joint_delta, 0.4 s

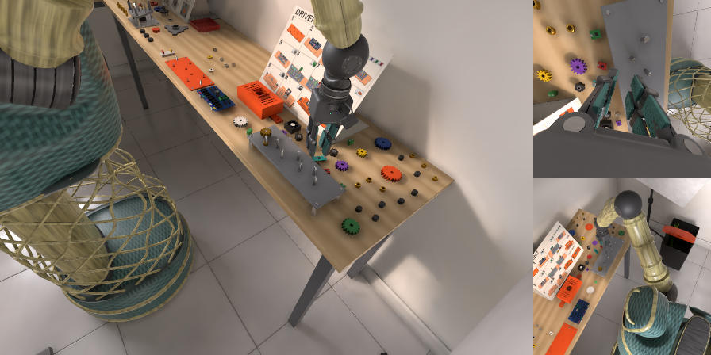R joints 152 13 -23 122 1 -28 89, 559 -466 116, -1 0 -100, -89 46 1, 24. Torso joints 563. Base. Camera 128 -789 568, 42 50 -75, 81 -58 7

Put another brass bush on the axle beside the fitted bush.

R442561484375477454476505 B500500500
